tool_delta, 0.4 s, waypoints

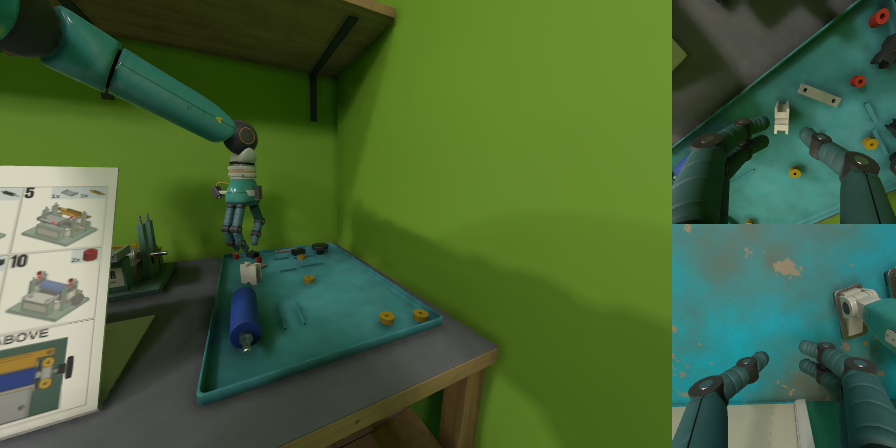R 99 700 -466, 0 100 0, -41 0 91, 33, tips 0 -26 146, 12 24 147, -12 24 147. L -209 143 513, 0 100 -1, 26 1 96, 32, tips 0 26 146, 12 -24 146, -12 -24 147. Base. Head 46 11. Camera 1047, 0 19 98, 100 0 0

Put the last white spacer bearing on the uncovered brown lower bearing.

R500500500500500500501t500500500i500500500m500500500 L491501523500500499501t500500500i500500500m500500500 B500500500 E500500
